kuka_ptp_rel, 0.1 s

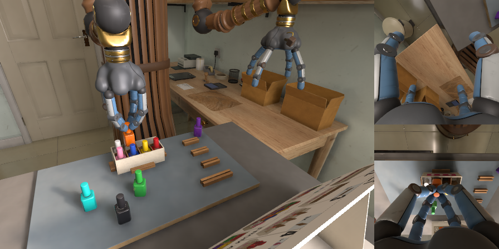R joints 7 -4 5 108 0 -103 -47, 494 -333 146, 0 0 -100, 82 57 0, 11, tips 0 -15 179, 15 0 179, 0 15 178, -15 0 179. L joints -23 10 24 102 -4 -111 88, 599 222 218, 0 -1 -100, 0 -100 1, 195, tips 0 110 179, 110 0 179, 0 -110 179, -110 0 179. Torso joints 686. Camera 1020 -528 445, -68 54 -49, 61 79 2

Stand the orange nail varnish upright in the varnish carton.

R: PTP_REL {A1 0.02, A2 0.01, A3 0.03, A4 -0.30, A5 0.00, A6 0.28, A7 -0.05}
R: GRIP(0.0)
